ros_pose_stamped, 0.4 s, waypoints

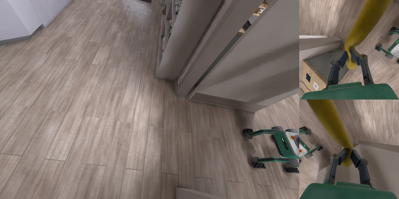R 465 -102 529, 47 0 -88, 69 -62 37, 7. L 464 104 528, 47 0 -89, -69 -62 -37, 7. Base. Camera 1713 408 853, -11 -52 -85, -98 -10 19
right_pose: {position: {x: 0.4645, y: -0.1020, z: 0.5295}, orientation: {x: 0.872, y: 0.425, z: 0.217, w: 0.107}}
right_gripper: {position: 0.0072}
left_pose: {position: {x: 0.4642, y: 0.1041, z: 0.5284}, orientation: {x: -0.874, y: 0.423, z: -0.215, w: 0.106}}
left_gripper: {position: 0.0074}
base: {forward: 0.0000, left: 0.0000, turn_left: 0.000}

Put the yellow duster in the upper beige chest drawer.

right_pose: {position: {x: 0.4646, y: -0.1022, z: 0.5295}, orientation: {x: 0.873, y: 0.423, z: 0.218, w: 0.107}}
right_gripper: {position: 0.0042}
left_pose: {position: {x: 0.4643, y: 0.1041, z: 0.5284}, orientation: {x: -0.873, y: 0.425, z: -0.215, w: 0.105}}
left_gripper: {position: 0.0043}
base: {forward: 0.1280, left: 0.0016, turn_left: 0.000}
